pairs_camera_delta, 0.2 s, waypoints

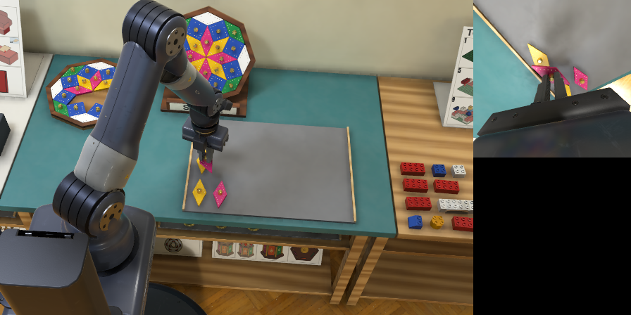R -83 -2 1541, -3 61 79, 93 31 -21, 11. Base. Camera 1296, 4 -61 -79

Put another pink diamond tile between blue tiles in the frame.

position x=-43 y=-30 z=+22 rotation rx=+0.3 ry=-5.1 rz=-6.5 grip=-11 | base forward=+0 left=+0 turn_left=+0.0
